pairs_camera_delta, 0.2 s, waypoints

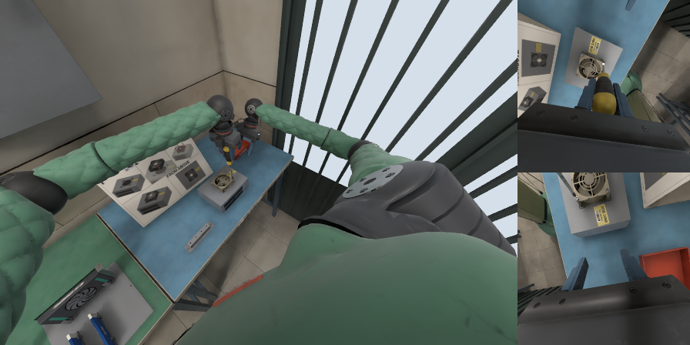R -72 -116 886, -25 84 48, -81 -45 37, 60. L -126 -72 721, 0 63 77, 90 34 -28, 29. Base. Head -38 50. Camera 773, 0 -64 -77

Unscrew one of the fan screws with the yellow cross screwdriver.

R: position x=+0 y=+0 z=+0 | L: position x=+0 y=+0 z=+0 rotation rx=-0.1 ry=+16.5 rz=+20.1 grip=-29 | base forward=+0 left=+0 turn_left=+0.0
